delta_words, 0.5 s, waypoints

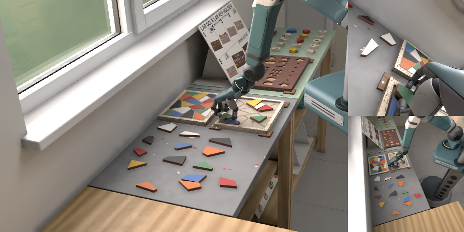R 120 846 1664, -2 100 -2, -77 0 64, 14, tips 17 27 107, 18 66 108, 6 45 66. Base. Camera 866, -4 44 90, 100 8 0

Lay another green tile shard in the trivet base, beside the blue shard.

R down 5 tipaway 1 close 4t500502499i500497499m500500500 B500500500
